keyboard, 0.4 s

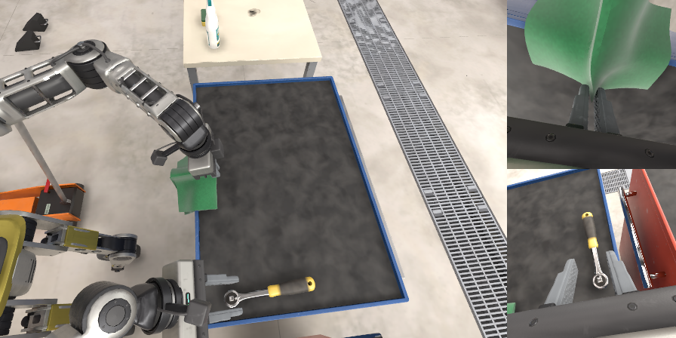R -16 517 21, 71 70 11, 15 0 -99, 40. L -72 600 308, 21 98 3, -12 0 99, 9. Camera 648, 4 89 46, 100 -4 0

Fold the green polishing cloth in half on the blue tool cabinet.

L> d2 r13 s1 x5
